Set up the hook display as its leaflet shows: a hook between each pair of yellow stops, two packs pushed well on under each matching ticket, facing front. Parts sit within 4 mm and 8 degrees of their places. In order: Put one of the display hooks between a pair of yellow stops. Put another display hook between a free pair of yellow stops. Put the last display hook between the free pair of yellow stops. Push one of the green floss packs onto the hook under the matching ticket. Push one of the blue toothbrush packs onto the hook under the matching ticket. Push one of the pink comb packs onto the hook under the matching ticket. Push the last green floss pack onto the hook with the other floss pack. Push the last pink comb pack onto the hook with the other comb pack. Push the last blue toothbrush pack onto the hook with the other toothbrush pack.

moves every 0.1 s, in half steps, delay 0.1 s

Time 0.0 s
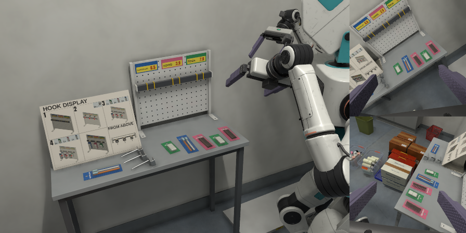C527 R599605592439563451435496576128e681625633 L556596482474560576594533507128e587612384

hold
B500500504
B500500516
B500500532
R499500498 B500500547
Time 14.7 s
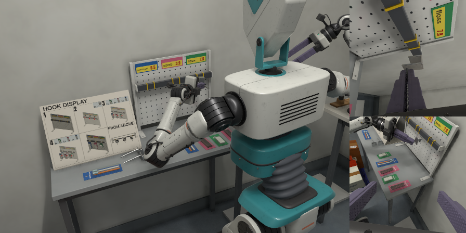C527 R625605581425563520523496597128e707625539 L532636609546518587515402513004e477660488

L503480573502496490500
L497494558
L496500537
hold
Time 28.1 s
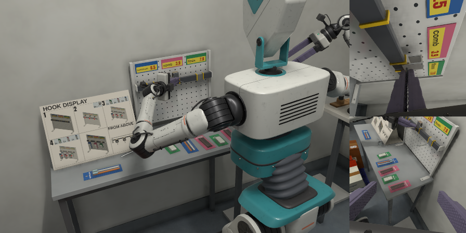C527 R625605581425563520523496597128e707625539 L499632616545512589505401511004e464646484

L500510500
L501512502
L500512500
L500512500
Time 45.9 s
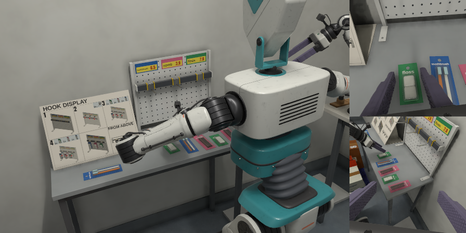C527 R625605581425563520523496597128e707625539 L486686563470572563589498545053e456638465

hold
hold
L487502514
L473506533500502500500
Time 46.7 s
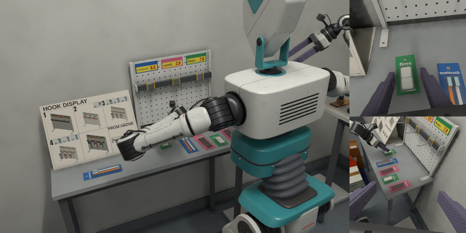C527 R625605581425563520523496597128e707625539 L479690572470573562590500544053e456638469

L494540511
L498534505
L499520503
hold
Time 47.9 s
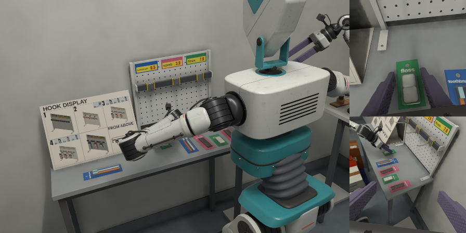C527 R625605581425563520523497597128e707625539 L475696577470573562590500544053e457639471

L500518500
hold
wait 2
L502500499500500500476
hold
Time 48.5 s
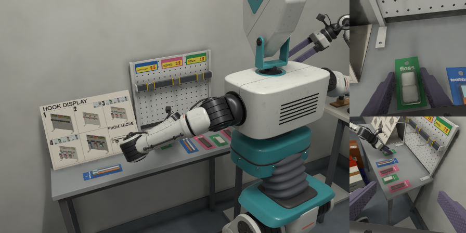C527 R625605581425563520523496597128e707625539 L475699577470573562590500543053e458641471

hold
hold
hold
hold
L501488502503500501494
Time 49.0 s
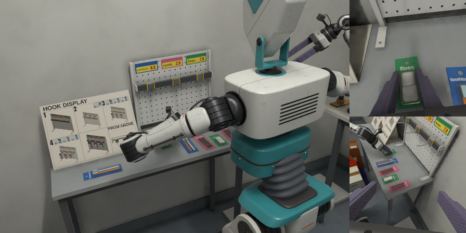C527 R625605581425563520523496597128e707625539 L475699577470573562590500543034e458641471

L501466502507500501500
L511442506513500505500
L527426512522500510500
L550428520530502513500
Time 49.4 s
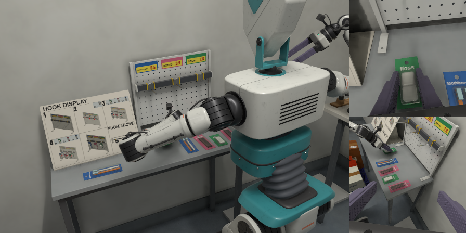C527 R625605581425563520523496597128e707625539 L476692578469569566590499543034e457640470

L571444524532502514500
L584456527535502515500
L586458528535502515500
L588458528535502515500
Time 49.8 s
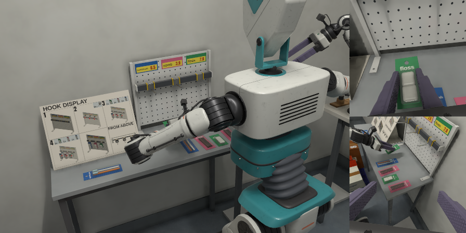C527 R625605581425563520523497597128e707625539 L490679583464548580591499542034e462647475

L587460526534502514500e552546550
L586460524534502514500
L586460524533502516500
L589460525533504516500
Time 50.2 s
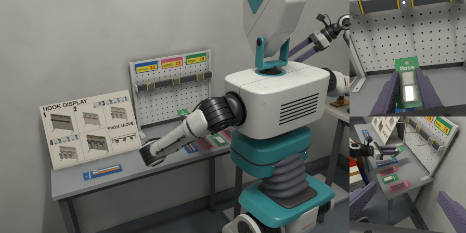C527 R625605581425563520523496597128e707625539 L509670588461522589591498540034e474658486

L588458523535504515500
L587458521535502515500
L587458521534502514500e567514550
L576458524532504514500
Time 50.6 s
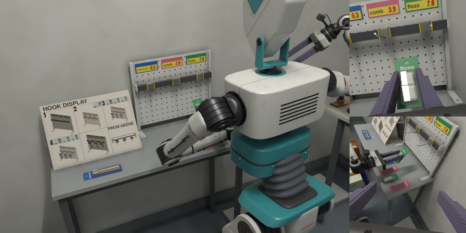C527 R625605581425563520523496597128e707625539 L529661594461493592592499539034e489665496

L555458527530504515500
L532462528527504512500
L513472525518502507500
L503482516511502504500
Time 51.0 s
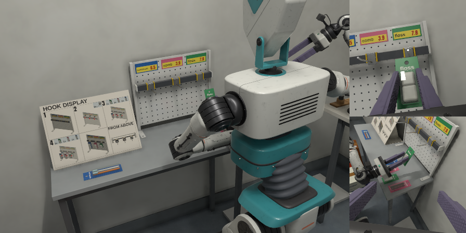C527 R625605581425563520523496597128e707625539 L541652599465468588593500537034e499665505

hold
hold
hold
hold
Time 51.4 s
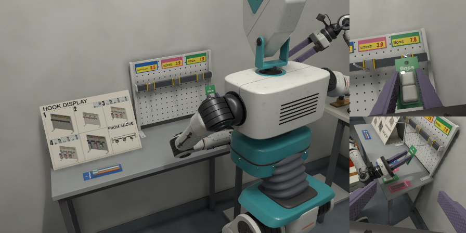C527 R625605581425563520523497597128e707625539 L542650601466464587593500536034e499664506

hold
L498500501
hold
L498500501
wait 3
L498486505
L495474513
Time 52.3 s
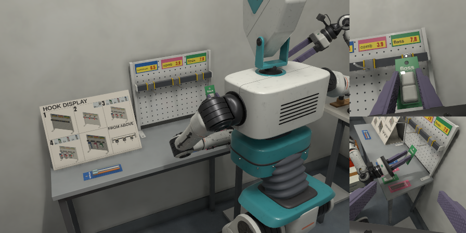C527 R625605581425563520523497597128e707625539 L541650601466464587593500536034e499664506

L494474518
L494482518501500502500
L494494516
L494504516
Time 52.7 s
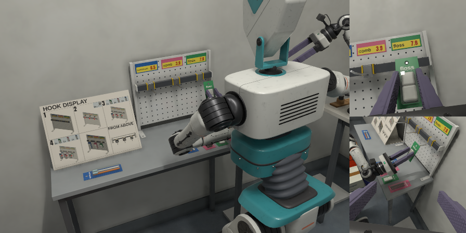C527 R625605581425563520523496597128e707625539 L540645605466463587593501536034e499662508

L493508518
L492508523
L490506528505500502500
L489506531510500502500
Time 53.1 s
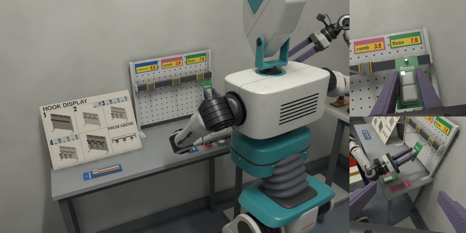C527 R625605581425563520523496597128e707625539 L538647610466462586593501536034e499661509

L487506532511500504500
L487504532511500504500
L488504533511500504500
L488506533511500504500
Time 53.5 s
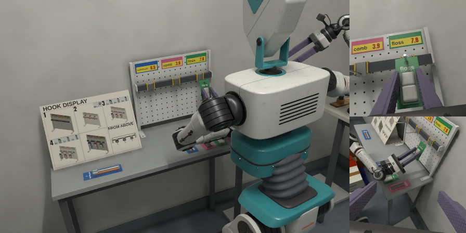C527 R625605581425563520523496597128e707625539 L535648617467454583593500537034e502660512

L490506528508500503500
L492504521
L495502513500500500500
hold
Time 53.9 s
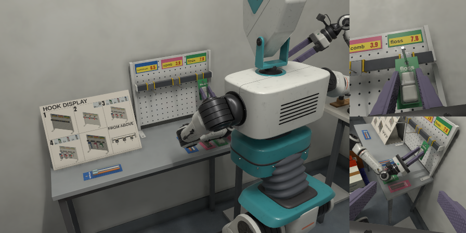C527 R625605581425563520523496597128e707625539 L533648622468449580593500537034e507658516

hold
hold
L499502498500500500518
hold
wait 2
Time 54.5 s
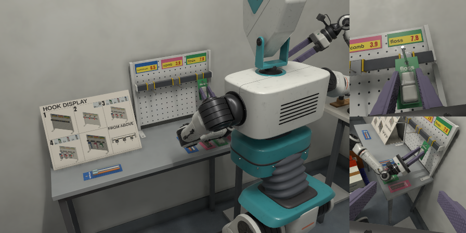C527 R625605581425563520523496597128e707625539 L533649623468449580593500537034e507658516

hold
hold
L503500492497500499500e491496499
L510502478490500498500
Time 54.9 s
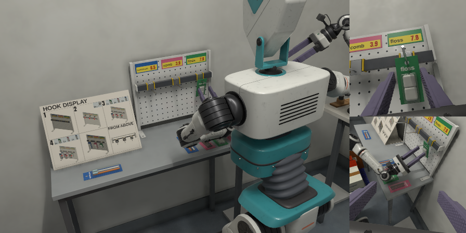C527 R625605581425563520523497597128e707625539 L533649622468450580593500537052e507658516

L508506464482500494500
L504514455476500491500
L495522452471500488500
L482532458468500487500
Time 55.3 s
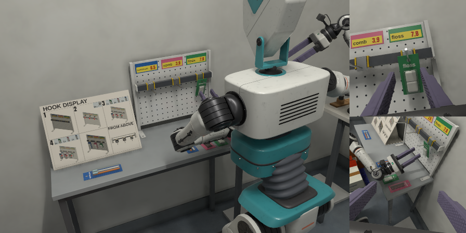C527 R625605581425563520523497597128e707625539 L535651614466464587593501536052e500660511

L471536462468500487500
L466538462468500487500
L465540463468500487500e455496467
L465540463467500488500
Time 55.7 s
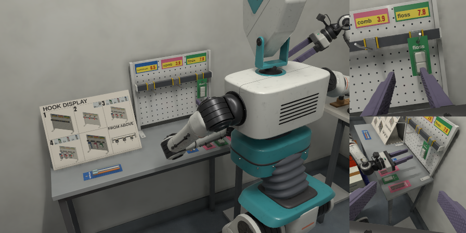C527 R625605581425563520523497597128e707625539 L528659605465490593593501536052e491662502

L465538463467500488500
L466540462468500487500
L466540462467500488500
L466540460466500486500
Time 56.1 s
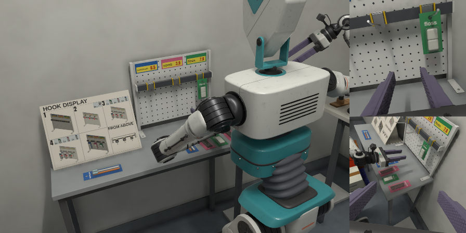C527 R625605581425563520523497597128e707625539 L520669596466521592594501535052e480660493

L467538460466500486500
L467540460467500488500
L467538460467502488500
L468538457467502488500
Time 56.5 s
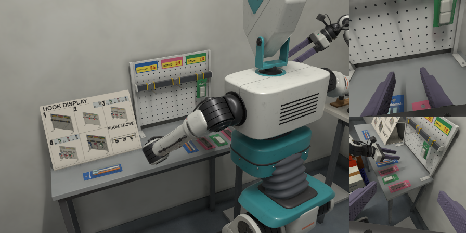C527 R625605581425563520523497597128e707625539 L514677588469543585594501534052e474657488

L469538459468500487500
L470536461469500489500
L474528465474500489500
L479522472479500492500
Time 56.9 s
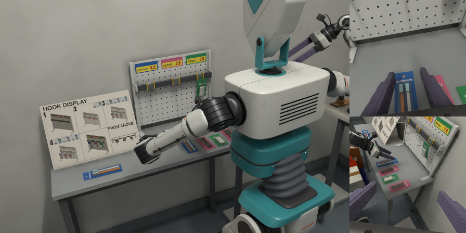C527 R625605581425563520523497597128e707625539 L507684579475564572594500533052e468652483

L488516481485500496500
hold
hold
hold
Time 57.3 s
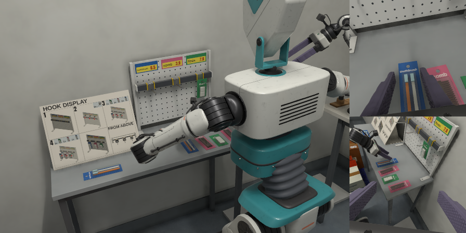C527 R625605581425563520523497597128e707625539 L505687575477571567594500533052e465649480

hold
hold
hold
hold
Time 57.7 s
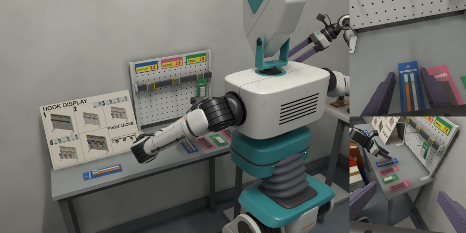C527 R625605581425563520523497597128e707625539 L505687575477571567594500533052e465649481

hold
L498516505
L496532511
L495542513
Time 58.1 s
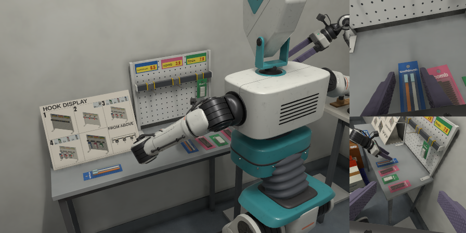C527 R625605581425563520523496597128e707625539 L504689576476571566594500533052e466650481

L495544513
L497538512
L498528510
L500516504
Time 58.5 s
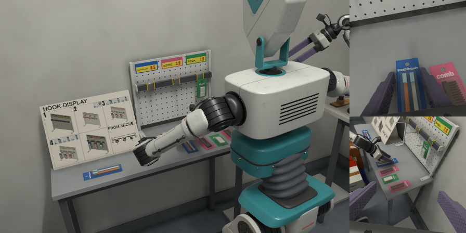C527 R625605581425563520523496597128e707625539 L503699579476571567594500533052e467653480

L500504500
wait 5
L500498500
hold
hold
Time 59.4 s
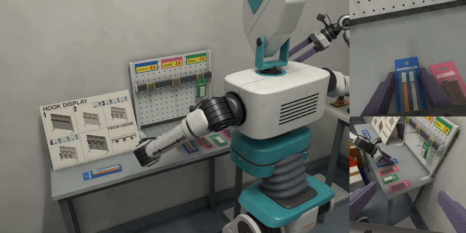C527 R625605581425563520523496597128e707625539 L504699579477571567594500533052e468653480

hold
L500500500500500500476
hold
hold
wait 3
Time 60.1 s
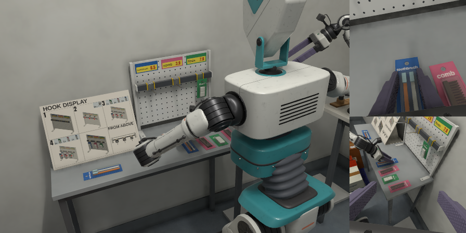C527 R625605581425563520523497597128e707625539 L503699579477571567594500533035e467653480

L500488500502500499500
L499468503505500502500
L494444501513500505500
L487426499523500508500
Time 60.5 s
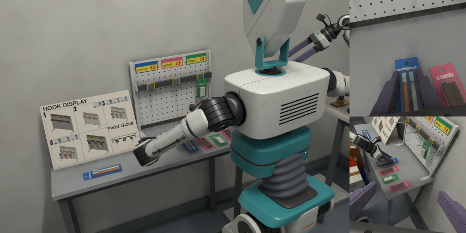C527 R625605581425563520523496597128e707625539 L504696579476569568594500533034e467652480

L478426499529500512500
L470442496532498513500
L467456494535498511500
L468460492536498513500
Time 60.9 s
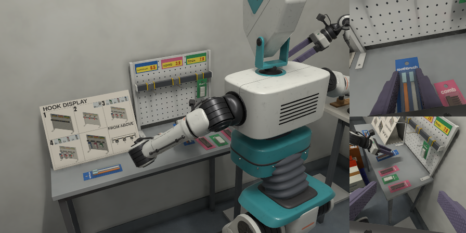C527 R625605581425563520523497597128e707625539 L498680579471550582594500534034e463650470

L467460490534498514500
L467460490534500514500
L467460490534500514500
L469460489534498514500
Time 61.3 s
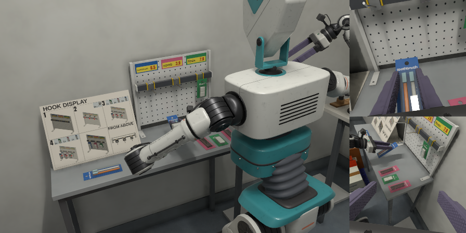C527 R625605581425563520523497597128e707625539 L492672577467527590594501534034e462649462

L469458489536498513500
L467458488536498513500
L468458487533498512500
L468458487533500512500
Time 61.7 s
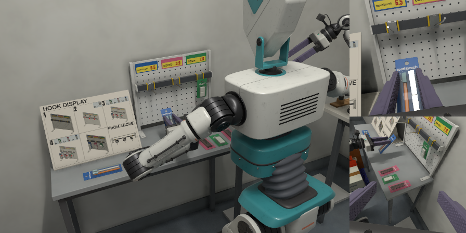C527 R625605581425563520523497597128e707625539 L485663574464499593593500536034e462649454

L471458493534500514500
L476458504532498513500
L481462512528498510500
L487470516520498507500
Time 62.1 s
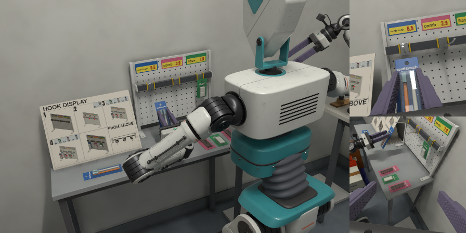C527 R625605581425563520523496597128e707625539 L478654573465474590593500536034e463649453

L492482512511500506500
L498492505505500502500
hold
hold
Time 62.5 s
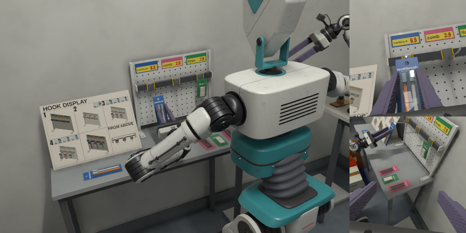C527 R625605581425563520523496597128e707625539 L476650576466463586593500536034e464651456

hold
L496484506e492490506
L493472514
L492474517
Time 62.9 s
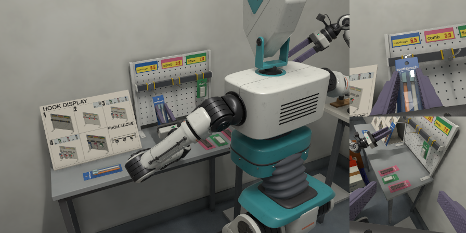C527 R625605581425563520523496597128e707625539 L476648576466463586593500537034e463651456

L493484518
L494494518
L494502516
L493506518
